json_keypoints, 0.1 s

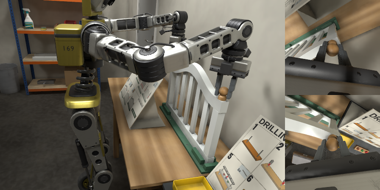R 463 -458 318, 0 0 -100, 63 -78 0, 30. L 460 -1 318, 0 0 -100, 64 77 0, 29. Base. Camera 43 -1019 588, 22 88 -41, 98 -21 5
{"right": {"points": [463.8, -457.9, 438.3, 447.7, -438.6, 318.3, 479.2, -477.8, 318.3]}, "left": {"points": [459.8, -0.5, 438.0, 475.3, 18.2, 317.9, 444.2, -19.6, 318.0]}, "base": [0.0, 0.0, 0.000]}

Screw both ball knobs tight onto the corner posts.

{"right": {"points": [463.9, -458.0, 438.3, 441.8, -430.9, 318.3, 485.2, -485.5, 318.3]}, "left": {"points": [459.9, -0.5, 438.0, 482.0, 26.3, 317.9, 437.6, -27.7, 318.0]}, "base": [-0.1, 0.0, 0.000]}
